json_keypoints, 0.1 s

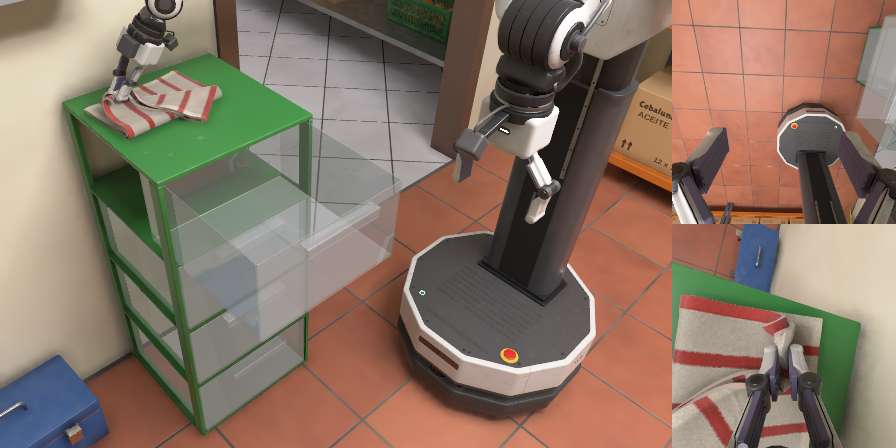R 770 -585 939, 47 -22 -86, 24 -90 37, 8. L 680 248 1112, 0 0 -100, 0 -100 0, 96. Camera 1257 534 1580, -54 -53 -65, -72 69 4
{"right": {"points": [714.1, -558.3, 1042.1, 766.6, -572.5, 934.2, 773.4, -597.7, 944.5]}, "left": {"points": [680.6, 247.3, 1231.7, 680.4, 189.5, 1111.7, 680.4, 305.5, 1111.8]}}

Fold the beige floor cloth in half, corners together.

{"right": {"points": [714.2, -564.6, 1033.1, 768.5, -580.4, 926.4, 775.2, -604.9, 937.0]}, "left": {"points": [680.3, 246.8, 1231.9, 680.2, 188.9, 1111.9, 680.3, 304.9, 1112.0]}}
